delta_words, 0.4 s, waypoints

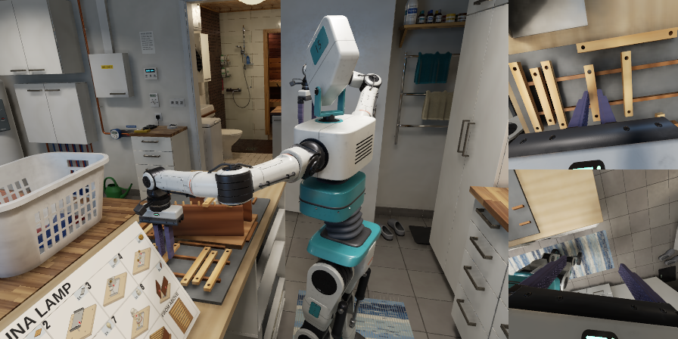R 261 325 1634, 0 100 0, 60 0 80, 128. L -302 589 897, 0 100 0, -97 0 24, 20. Base. Camera 647, -1 33 94, 100 3 0

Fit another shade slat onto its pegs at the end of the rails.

R right 0 L right 36 up 85 away 29 tipaway 0 close 11 B500500500
